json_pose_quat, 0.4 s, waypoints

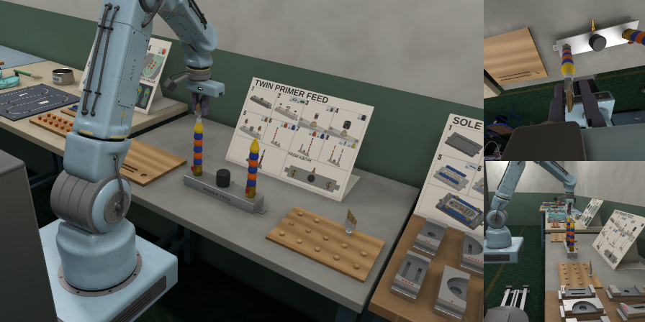R 504 100 248, 0 0 -100, -1 -100 0, 21. Base. Camera -341 -562 662, 76 45 -47, 54 -84 7
{"arm": {"position": [0.504, 0.100, 0.248], "rotation": [0.002, -1.000, 0.003, 0.001], "gripper": 0.021}, "base": [0.000, 0.000, 0.000]}

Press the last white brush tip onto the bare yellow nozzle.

{"arm": {"position": [0.504, 0.094, 0.312], "rotation": [0.001, -1.000, -0.002, 0.000]}}
